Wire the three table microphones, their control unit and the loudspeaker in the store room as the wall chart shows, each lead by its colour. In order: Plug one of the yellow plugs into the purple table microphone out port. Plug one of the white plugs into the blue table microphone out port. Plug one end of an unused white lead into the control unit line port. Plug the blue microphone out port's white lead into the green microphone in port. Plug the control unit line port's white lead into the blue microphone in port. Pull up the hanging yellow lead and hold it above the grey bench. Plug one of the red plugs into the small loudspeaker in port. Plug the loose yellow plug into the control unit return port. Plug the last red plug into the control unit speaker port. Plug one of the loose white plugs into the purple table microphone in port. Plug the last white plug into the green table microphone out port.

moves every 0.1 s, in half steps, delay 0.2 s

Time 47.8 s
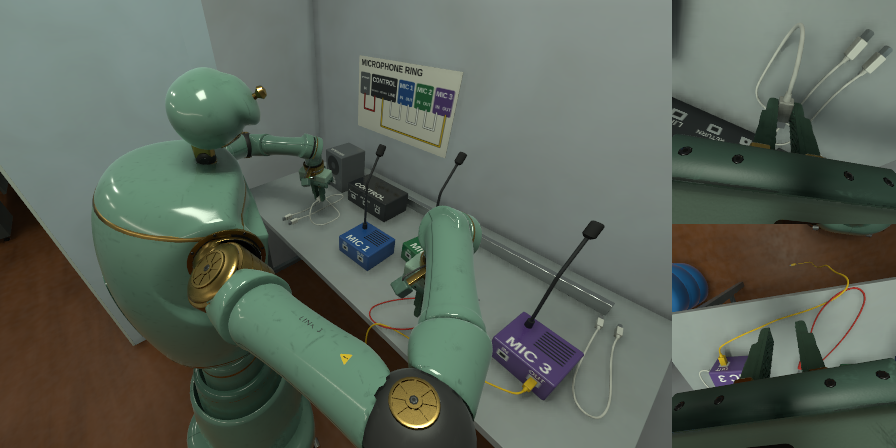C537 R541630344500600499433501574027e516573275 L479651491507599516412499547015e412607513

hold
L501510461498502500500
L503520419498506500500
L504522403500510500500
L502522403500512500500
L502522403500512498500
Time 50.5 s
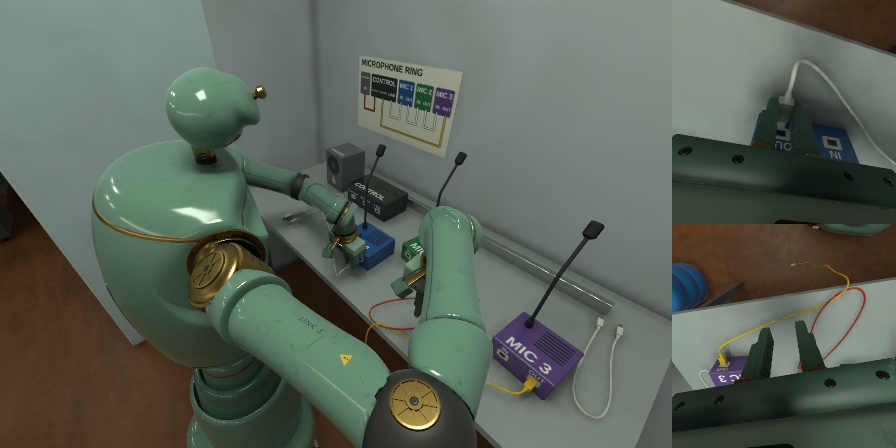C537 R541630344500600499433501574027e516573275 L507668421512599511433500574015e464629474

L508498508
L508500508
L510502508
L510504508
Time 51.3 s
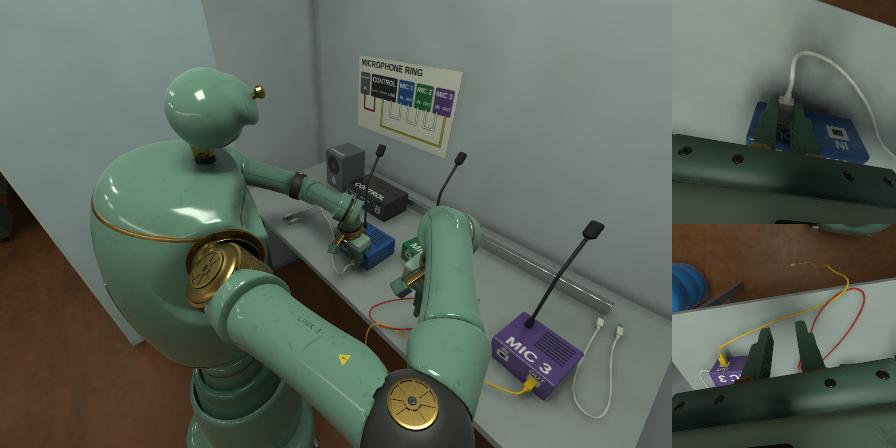C537 R541630344501600499433501574027e516573275 L510668426511599511434499575015e463629476

hold
hold
L503504505
L500500502e497506497
L498500499
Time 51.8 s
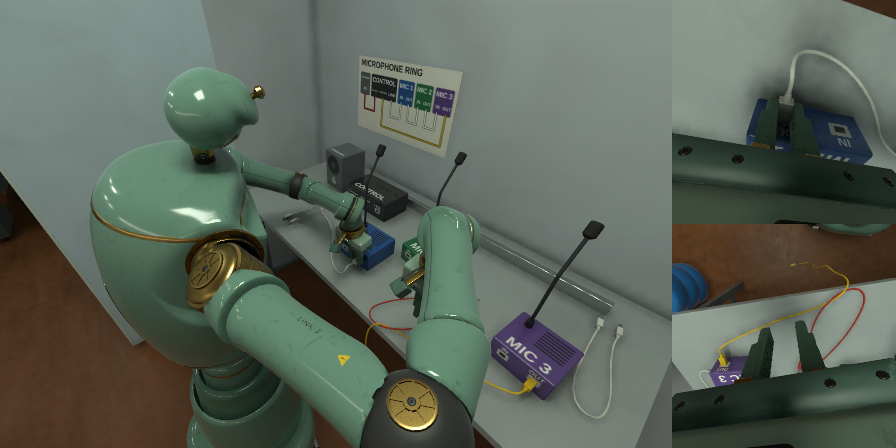C537 R541630343501600499433501574027e516573275 L511668427511599511434499575015e463629476

L496498499
hold
hold
hold
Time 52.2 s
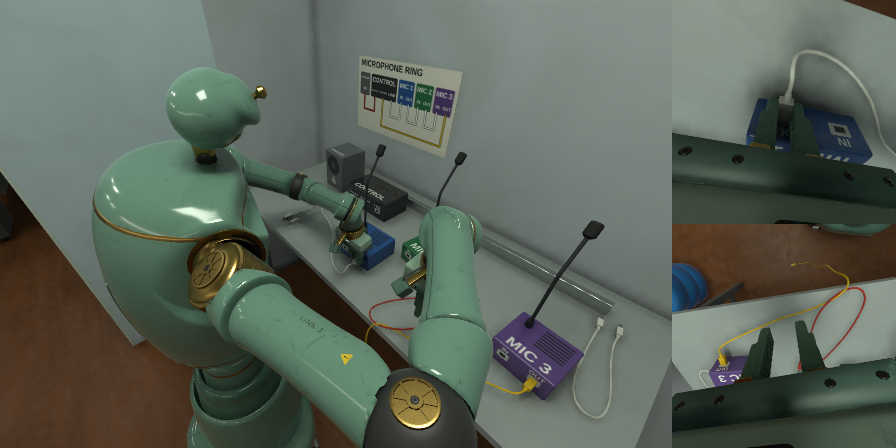C537 R542630344500600499433501574027e516573275 L511668427511599511434499575015e463630475

L498506499501500498500
L498510500503498497500
L503510505
L508510508
hold
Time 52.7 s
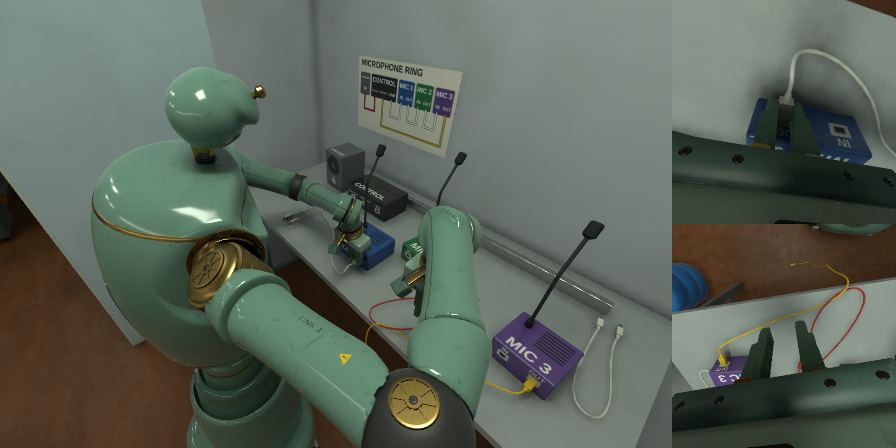C537 R541630344501600499433501574027e516573275 L511669427514598513433499574015e463630475

hold
L503504505
L498498500
L496496499
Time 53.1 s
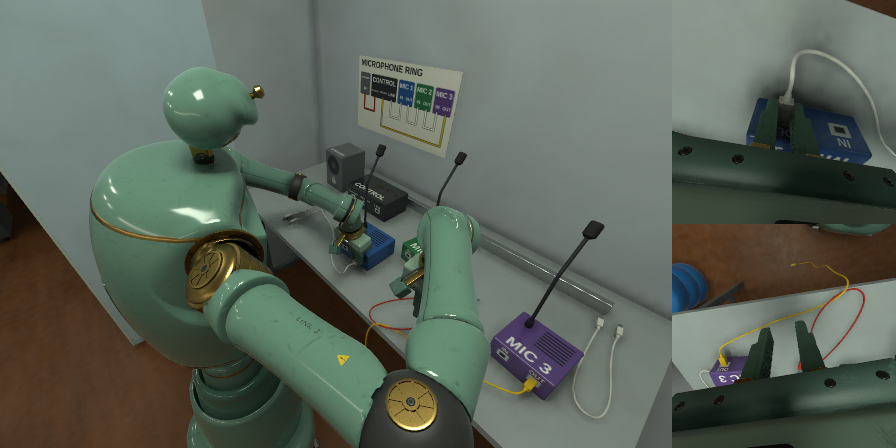C537 R541630343501600499433501574027e516573275 L511669427512598513433499574015e463630475

L495496497
hold
L495496497
hold
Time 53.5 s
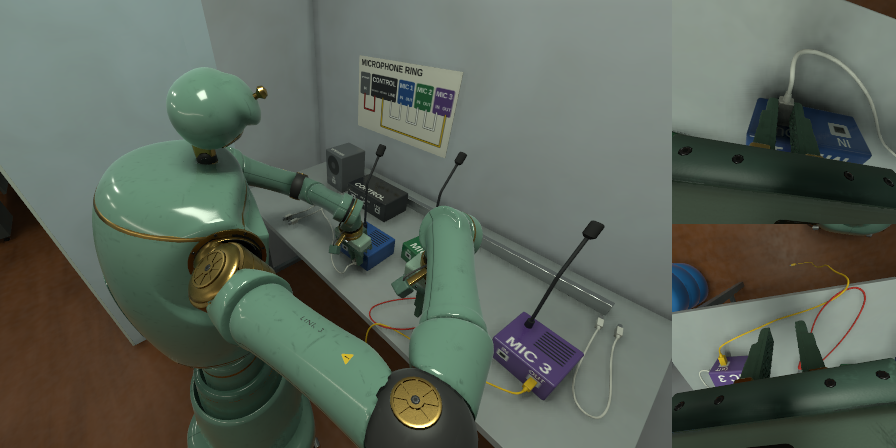C537 R542630344500600499433501574027e516573275 L511669427512598513433499574015e463629475

hold
L493496496
L492496492
hold
L494496493
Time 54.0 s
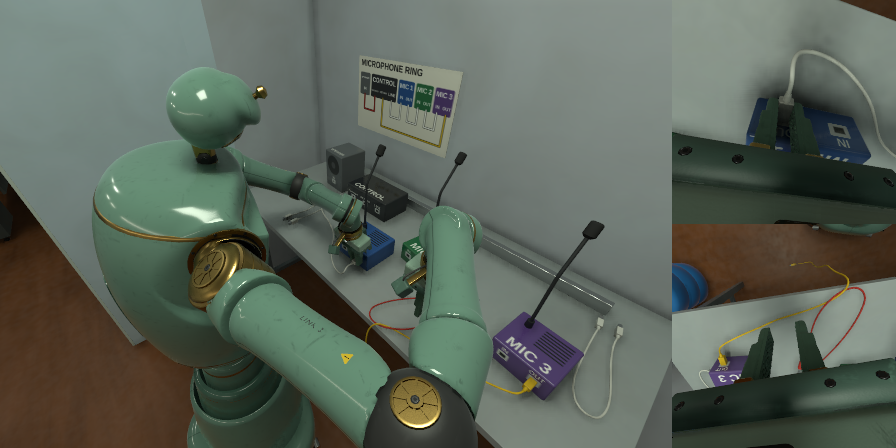C537 R542630344500600499433501574027e516573275 L511669427512598513433499574015e463629476

hold
hold
L495496495498502500514
L495496495498502500512
L497496495500500500500
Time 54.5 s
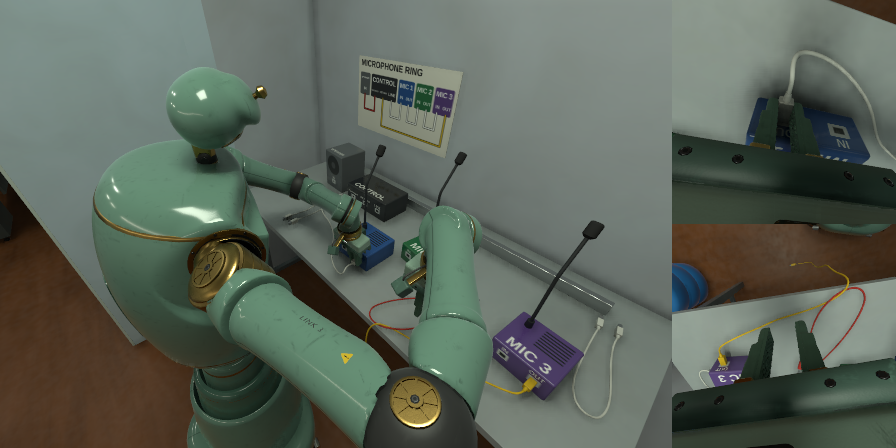C537 R542630344500600499433501574027e516573275 L510669426512598513433498574015e463629475

hold
L500500500
hold
hold
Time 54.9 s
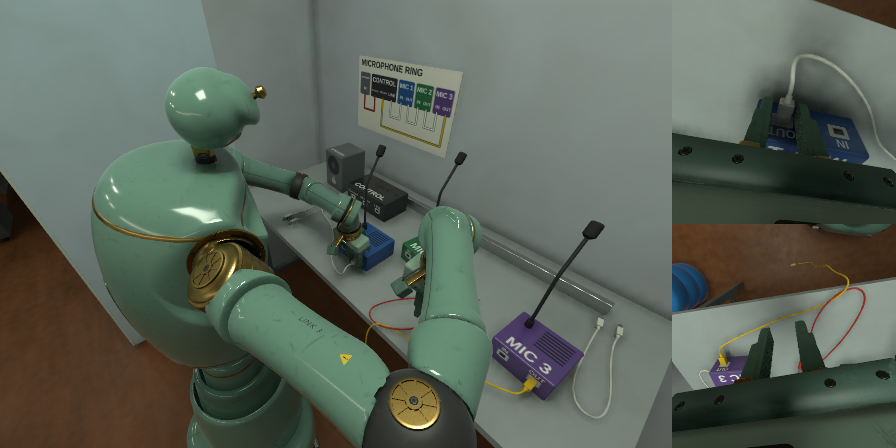C537 R541630344500600499433501574027e516573275 L510668426512598513433499574027e464629475

L472470504501506504492e510464524
L443442511502512510500e517422547
L426438528506520515500e512400561
L425448538507532521500
L449468528507562521500
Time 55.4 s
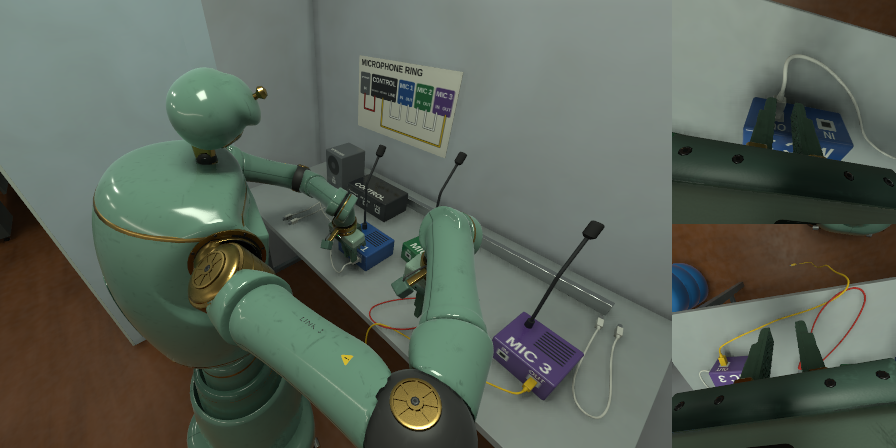C537 R542630344500600499433501574027e516573275 L506664426511599513436497577019e465621480

L480488511507592519500e491510504
L496498501507604519500e496522493
L500500500506608517500e499510496
L500500500504608516500e500500500
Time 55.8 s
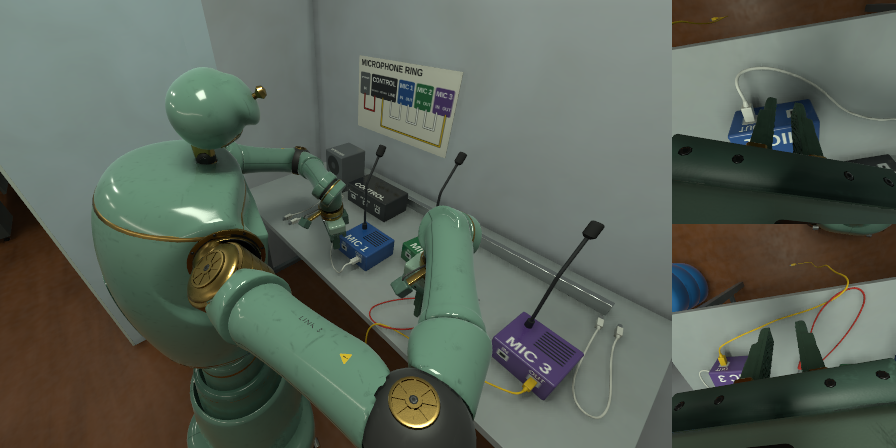C537 R541630344500600499433501574027e516573275 L495655432504599515467487594019e464613488

L498500500504608516500e500496500
L500498500506608515500e502496500
L500498500506608515500e501500498
L498500500506608515500e501502498
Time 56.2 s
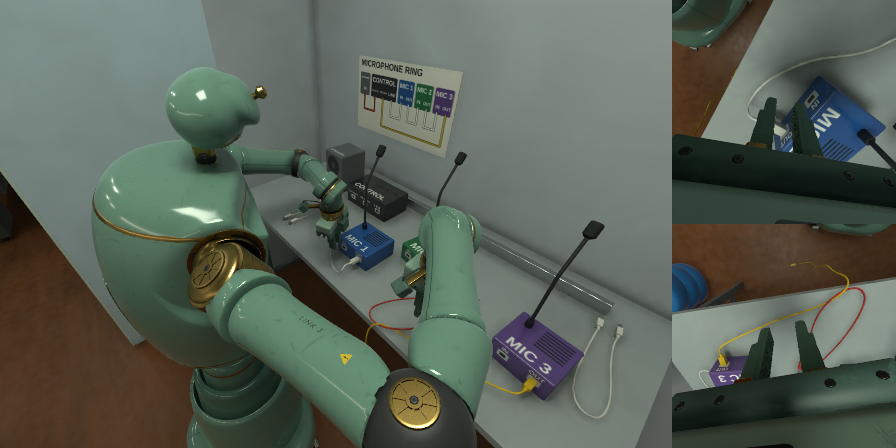C537 R541630344500600499433501574027e516573275 L497655431504599515555485582019e464614487

L493498504504602516500e497496505
L465488527505576519500e486476526
L436476552505546521500
L423474565503532522500
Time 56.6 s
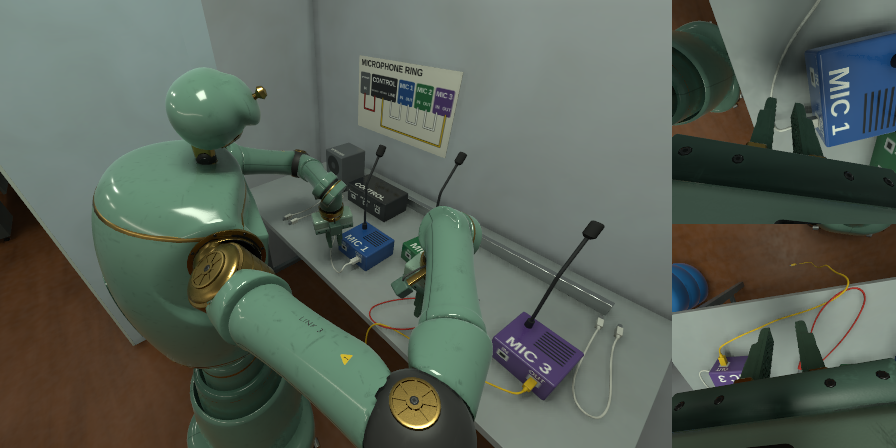C537 R542630344500600499433501574027e516573275 L497655429505599515598492517019e463614488

L420480570502530524500e442458561
L421486574502528524500e434462559
L424492578502528524500e427464556
L426498579500528525500e417470550
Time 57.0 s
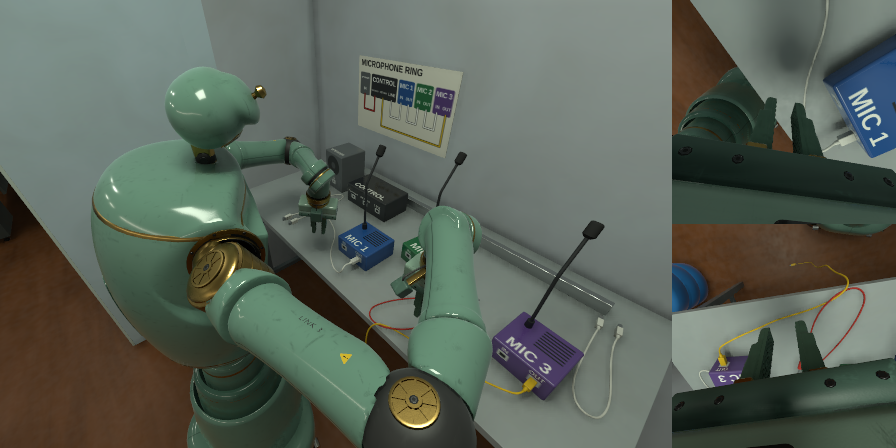C537 R541630344500600499433501574027e516573275 L482651441494598517599508486019e454606499

L431500580500528525500e414472543
L433506582498526525500e410482536
L435512583498526525500
L440520586496528526500e412494519
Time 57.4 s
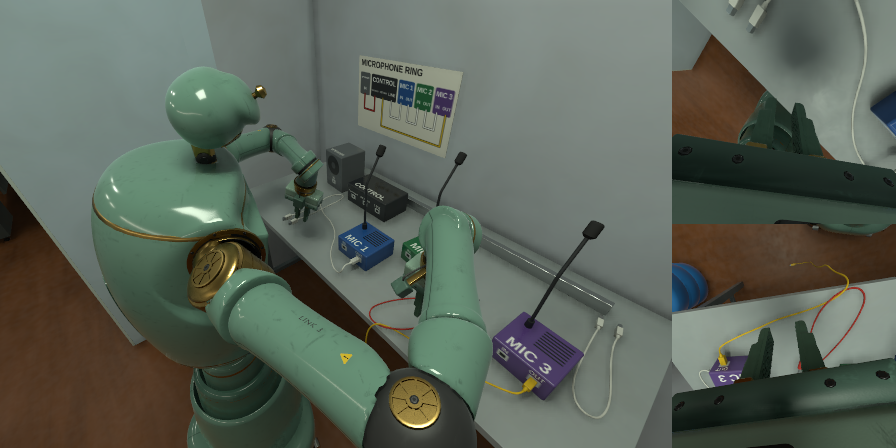C537 R542630344500600499433501574027e516573275 L468651456483597519592522468019e436599510

L446526585496528526500e419496513
L454538585496526526500
L465548580495524524500
L484556570494520520500
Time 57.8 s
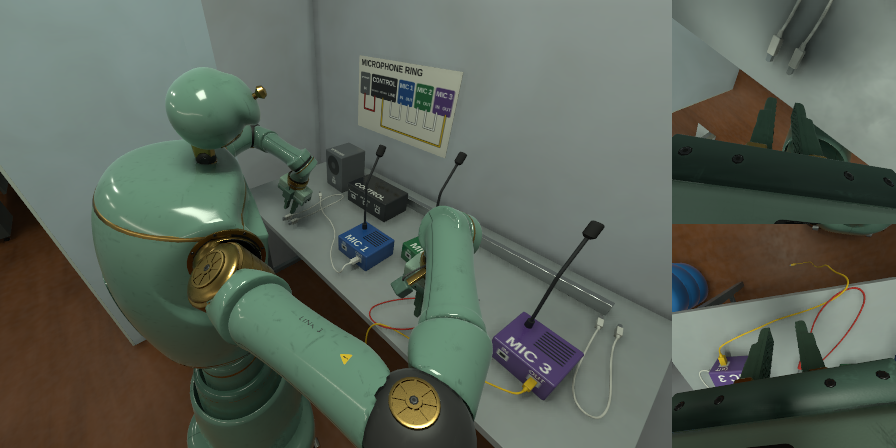C537 R541630344500600499433501574027e516573275 L454654473470593521578537449019e417598515

L500556551497514513500
L504534528499508506500
L502512508
hold
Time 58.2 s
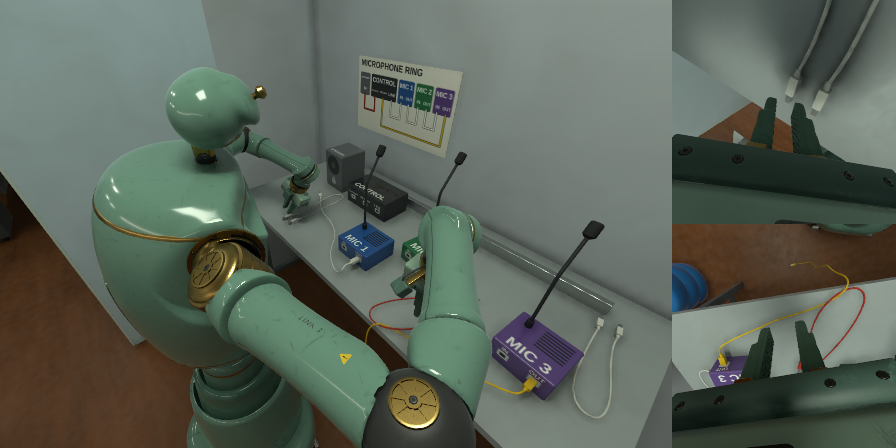C537 R541630344500600499433501574027e516573275 L449667490458588523561546435019e410603514

hold
hold
hold
hold
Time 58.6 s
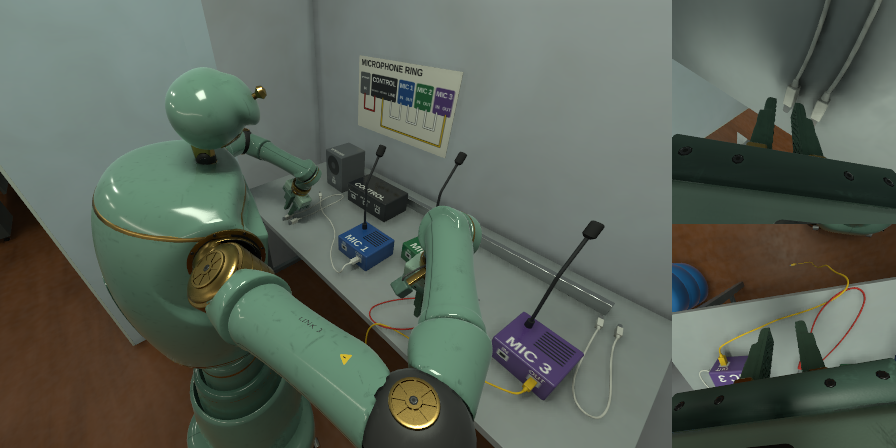C537 R541630344500600499433501574027e516573275 L449668491458588523559546434019e410604514

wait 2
L500520498500498498500
L500540498500496498500
L500536498
L500522500
L497510503500500500500
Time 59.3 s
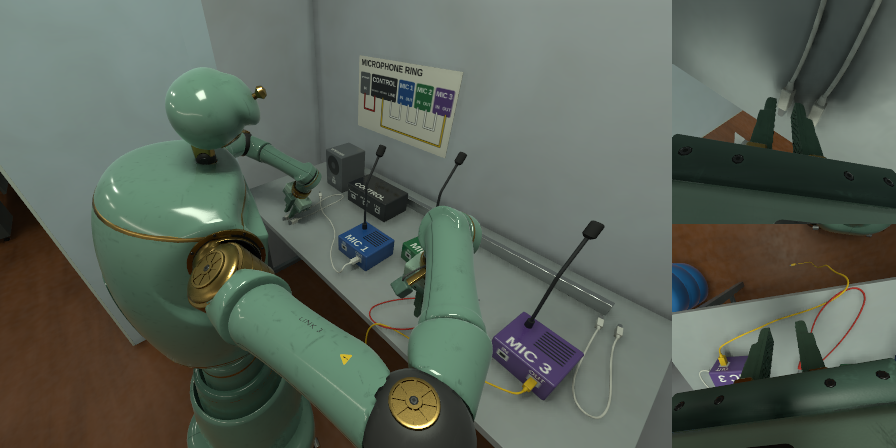C537 R541630344500600499433501574027e516573275 L449671490458588523560546435019e410606514

L493508506
L490506509
L486508511
L488508509493500496500
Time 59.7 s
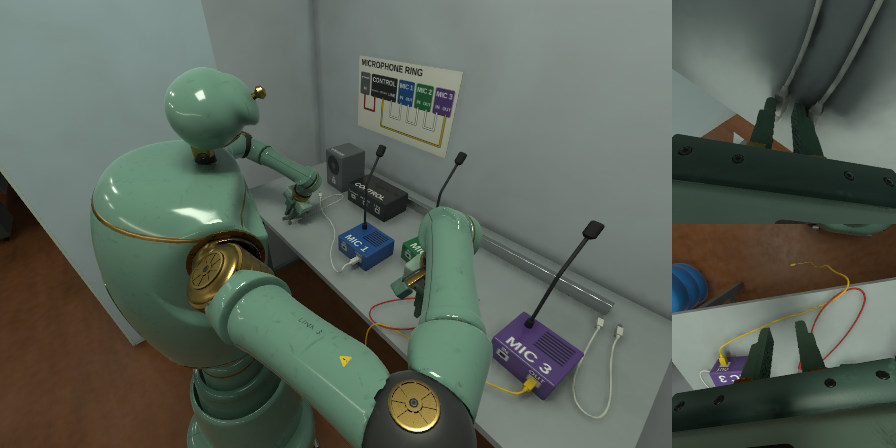C537 R541630343500600499433501574027e516573275 L449675491458588523561546435019e410607513

L491508504487500489500
L494508501479500482500
L494506501475500479495
L496508501472500476500
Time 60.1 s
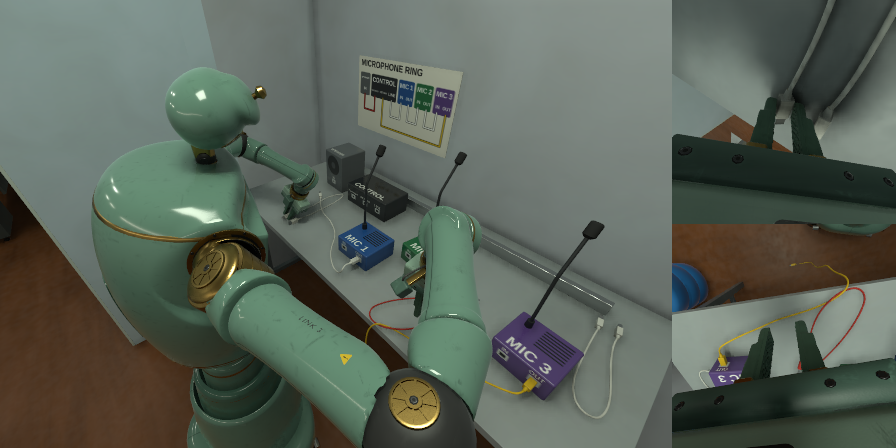C537 R541630344500600499433501574027e516573275 L447675492460589520562543434019e405606514

L496508501471500474500
L496508501471500474500
L499508502474500477500
L499506502484500485500
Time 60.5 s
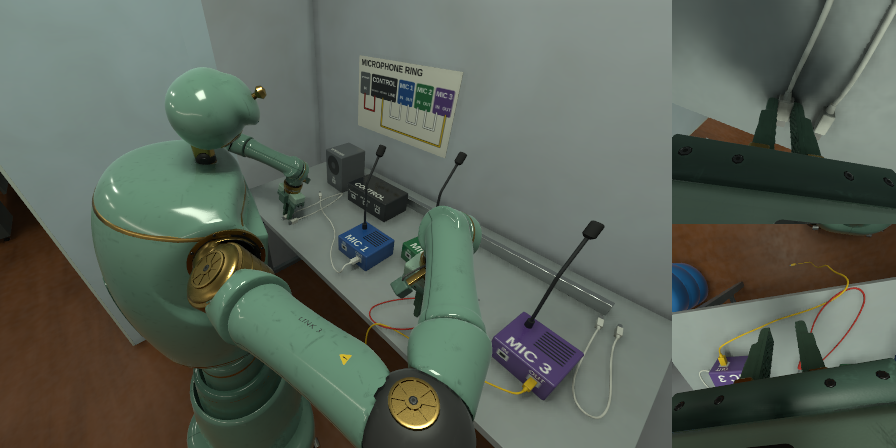C537 R541630344500600499433501574027e516573275 L447675493478598500568516428016e392599513

L499506502495500495492
L499506502500500500492
L499506502500500500492
hold
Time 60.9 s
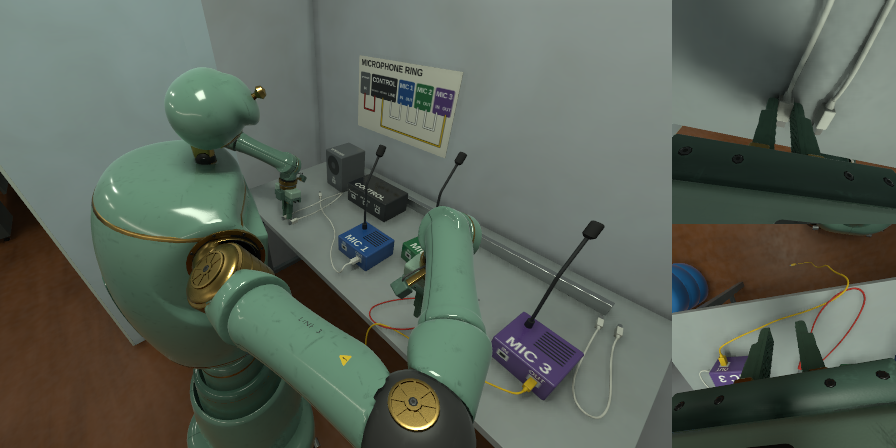C537 R541630343500600499433501574027e516573275 L447675493489599487568498427016e386594512

hold
hold
L522482497504496499500
L545460491506488499500
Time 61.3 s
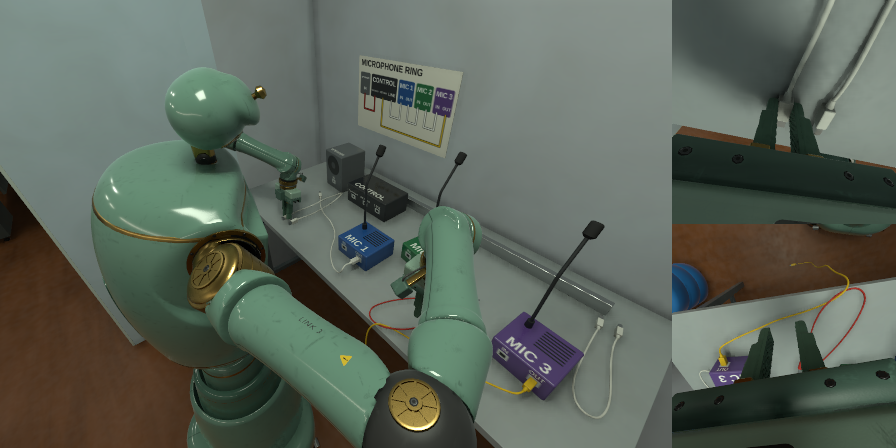C537 R541630343500600499433501574027e516573275 L447675493489599487568498427015e386594512

L566450484508478498500
L578454482509470496500
L585466484509466494500
L581476487509460494500
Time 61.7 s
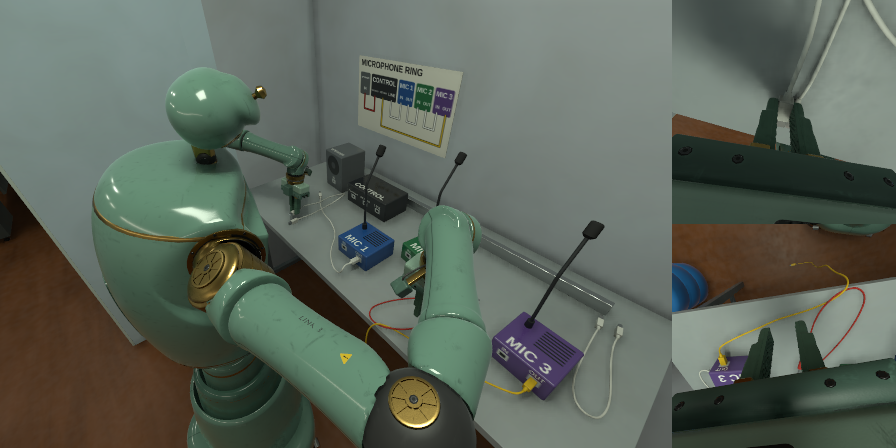C537 R541630344500600499433501574027e516573275 L455669491491599490575500433015e391597513

L551486490510436498500
L518494496507408503500
L500498500505394505500
L498500500505390505500
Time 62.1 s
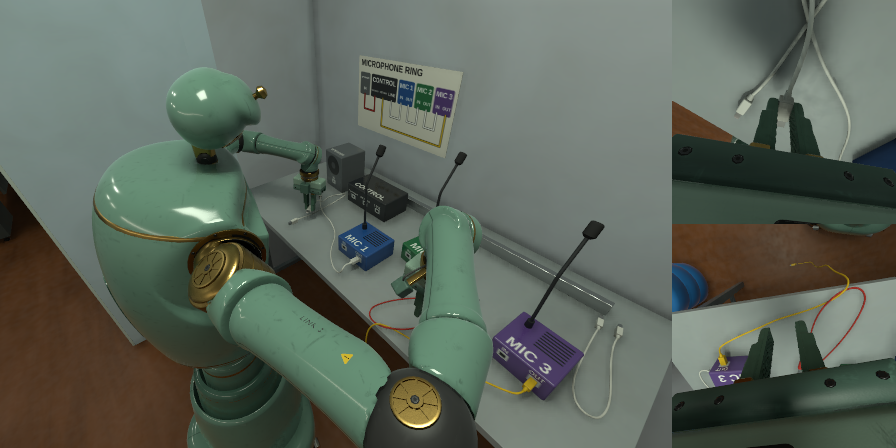C537 R542630344500600499433501574027e516573275 L472663489497600495593501463015e403603514

L498500500506392507500
L498500500506392507500
L500500498505392505500
L500498498505392505500
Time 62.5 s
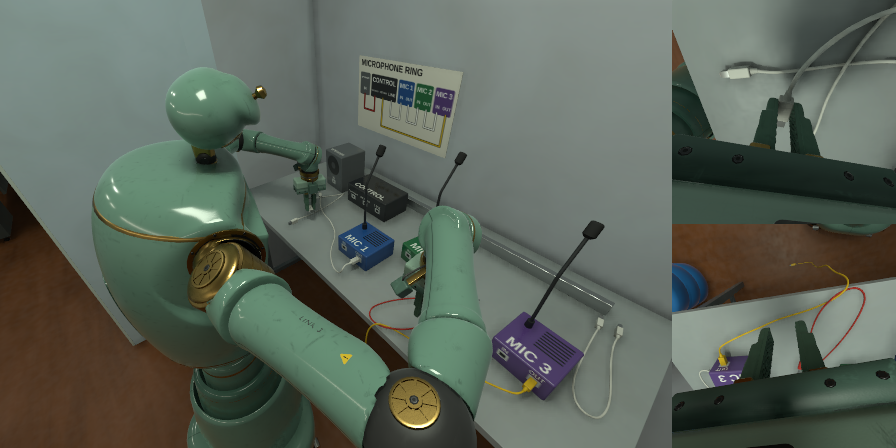C537 R542630344500600499433501574027e516573275 L472663491496600497586505551015e404602514

L498498500505392505500
L506498499505396505500
L537494493506420499500
L571492485507450494500
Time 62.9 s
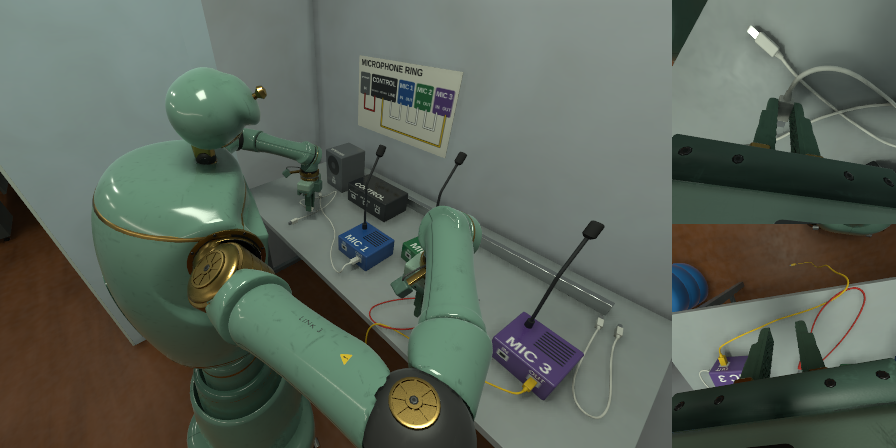C537 R541630344500600499433501574027e516573275 L471663493495600497522504597015e404601515

L589492485508462492500e579510496
L593494486508466490500e580510491
L592496489507466488500
L590502489505464488500
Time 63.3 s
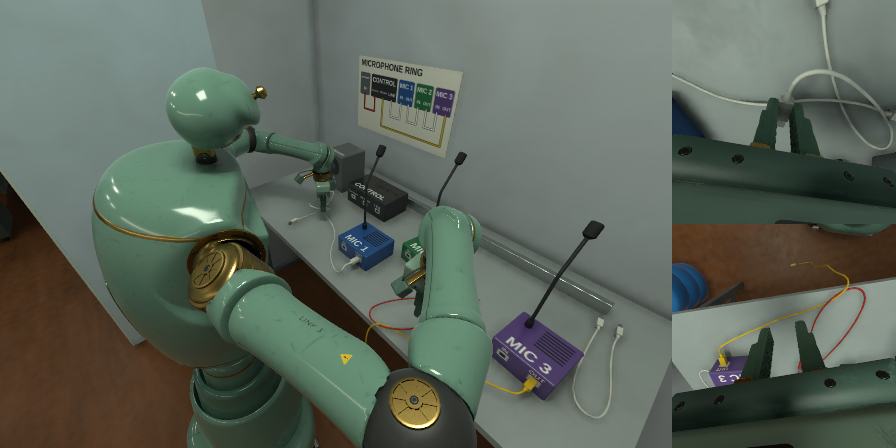C537 R542630344500600499433501574027e516573275 L483662491498600500486500599015e415603514

L590504489505464488500
L591506487505466488500
L592510489505466486500
L590514491505466486500
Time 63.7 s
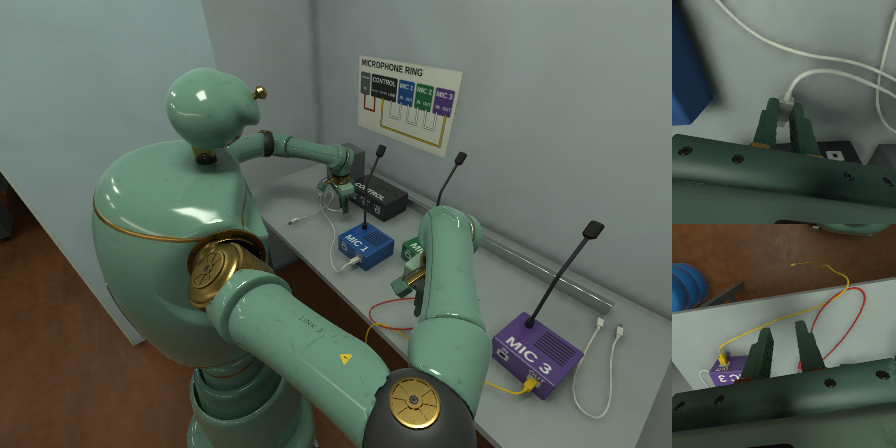C537 R541630344501600499433501574027e516573275 L505662488505600506458497591015e432605510

L583518495505474488500
L571520498504482491500
L541514501501490494500
L515506501
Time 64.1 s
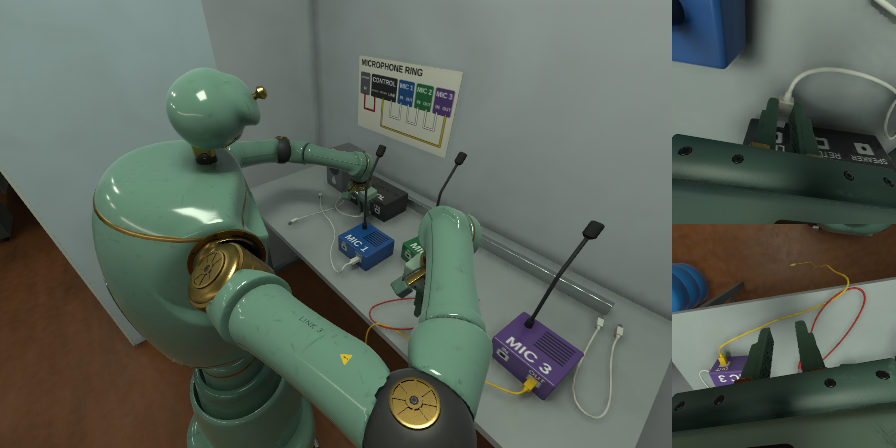C537 R542630344500600499433501574027e516573275 L523666487511599511439498579015e447608503

hold
hold
L501502512502498500500
L504506524502496500500
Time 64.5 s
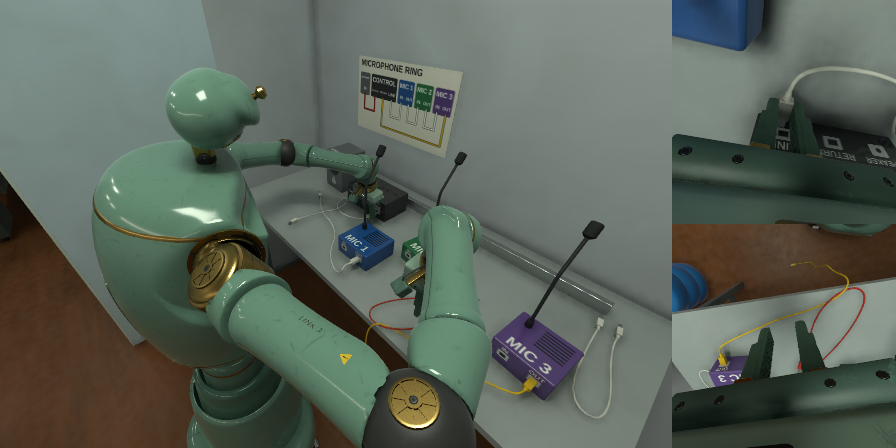C537 R541630344500600499433501574027e516573275 L527667487512599511437499577015e451610500

L505504521500496500500
L507500513
L508498508
L508500508
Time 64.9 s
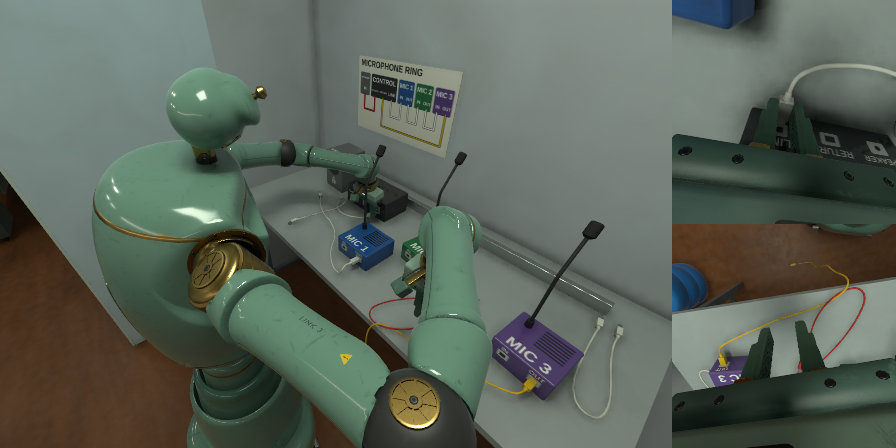C537 R541630344500600499433501574027e516573275 L527668490512599512435499576015e451610500

L510502508
L510504508
L511508510
L511510510
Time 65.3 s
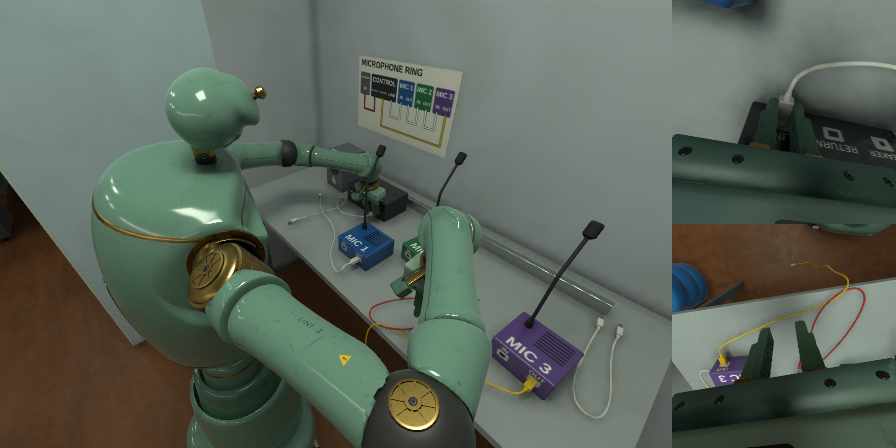C537 R541630344501600499433501574027e516573275 L529668492512599512435499576015e452610499

L511512512
L513512513
L509512510500500500500
L506510509
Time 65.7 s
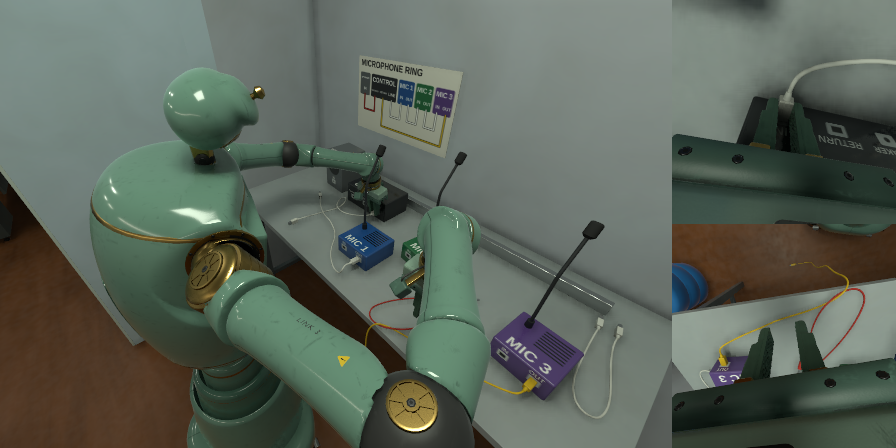C537 R541630343501600499433501574027e516573275 L531668493512599512435499576015e453610498

L503506505
L499502502
L496502499
L495502497
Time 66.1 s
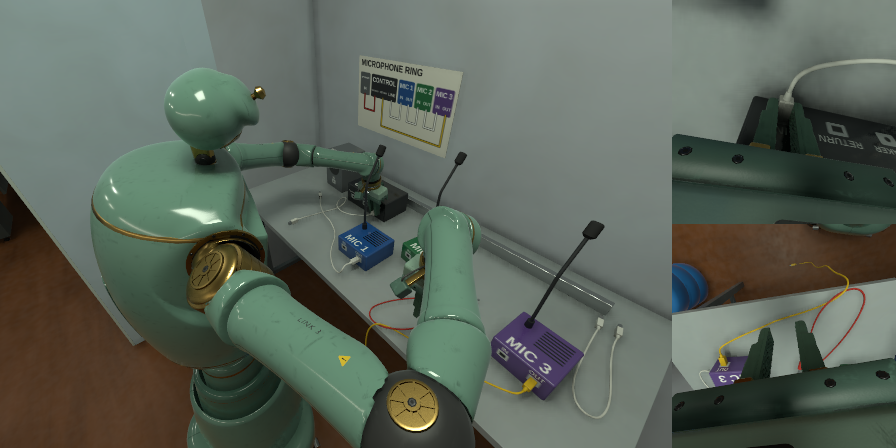C537 R541630344500600499433501574027e516573275 L531668493512599511435499576015e454610498

hold
hold
L495502497498500500514
L495502497498500500512
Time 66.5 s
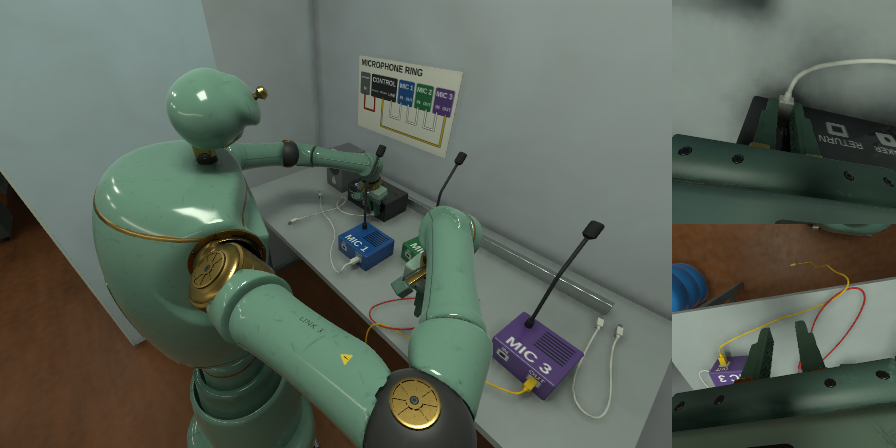C537 R542630344500600499433501574027e516573275 L531668493513598512435499576015e453610499

hold
hold
hold
hold
L485460499501494498492
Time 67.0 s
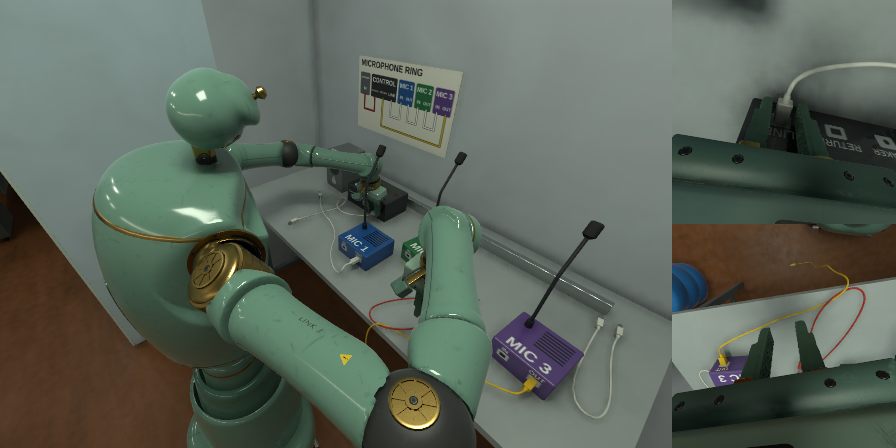C537 R541630344500600499433501574027e516573275 L530669493513599511435500576027e452610499

L471420499501488496500
L460406503500482492500
L452410507498476490500
L446414515498472490500
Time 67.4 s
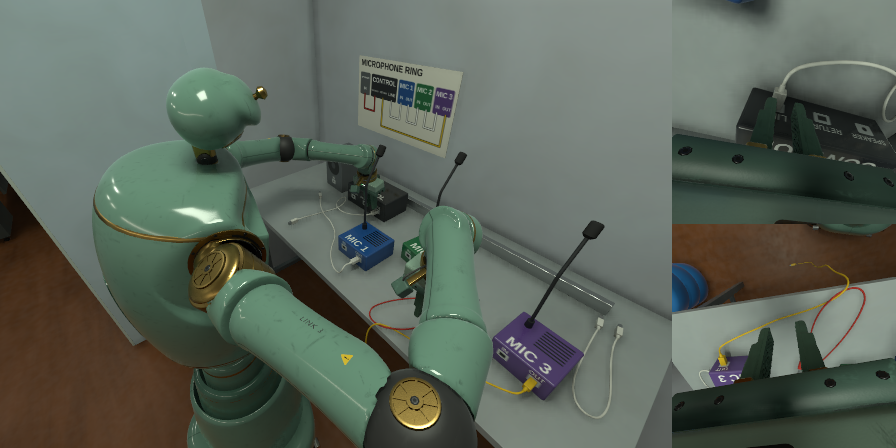C537 R542630344500600499433501574027e516573275 L526658493515598513430501572019e450606502

L439418521498472490500
L430426527497472488500
L424436534495472489500
L420450544495472489500
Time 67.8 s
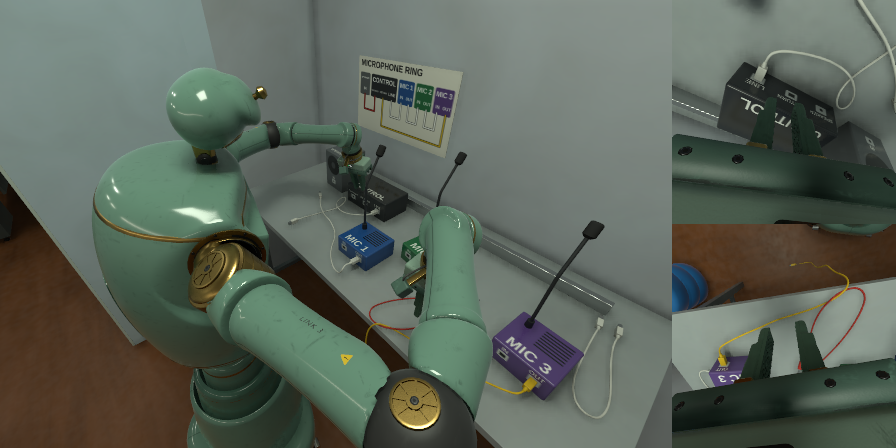C537 R542630344500600499433501574027e516573275 L514640496521597515418509557019e438597510

L419462550495472489500
L419476556495474489500
L418490561495474487500
L421510564495474487500
